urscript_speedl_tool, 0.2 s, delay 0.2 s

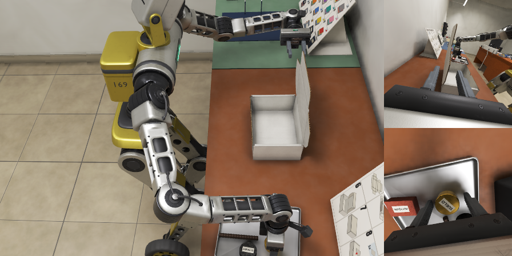R 156 1205 605, 0 100 0, -16 0 -99, 74. L 318 1020 1275, -7 9 -99, -100 1 7, 40. Base. Camera 1221, -6 74 67, 100 7 0

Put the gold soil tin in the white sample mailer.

speedl(in_tool([-0.003, -0.003, 0.000, -0.01, 0.00, -0.02]), a=5) # right
rq_move(170) # right
speedl(in_tool([0.000, 0.000, 0.000, 0.00, 0.00, 0.00]), a=5) # left
rq_move(161) # left
set_base([0.000, 0.000, 0.00])
